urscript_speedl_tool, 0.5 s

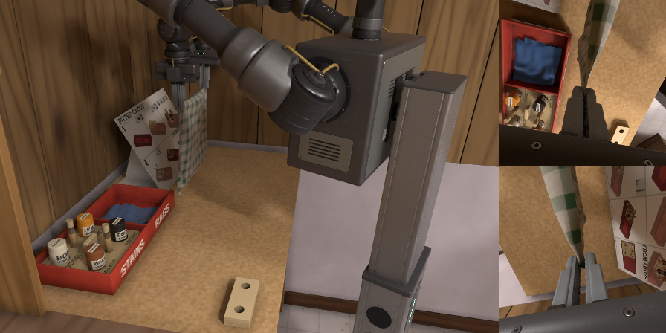R -145 329 1356, 0 100 0, -99 0 17, 8. L -188 329 1103, 0 100 0, 99 0 -17, 2. Base. Camera 683, 1 42 91, 100 -3 0

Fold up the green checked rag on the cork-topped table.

speedl(in_tool([0.000, 0.000, 0.000, 0.00, 0.00, 0.00]), a=5) # right
rq_move(242) # right
speedl(in_tool([0.000, 0.000, 0.000, 0.00, 0.00, 0.00]), a=5) # left
rq_move(255) # left
set_base([0.000, 0.000, 0.000])
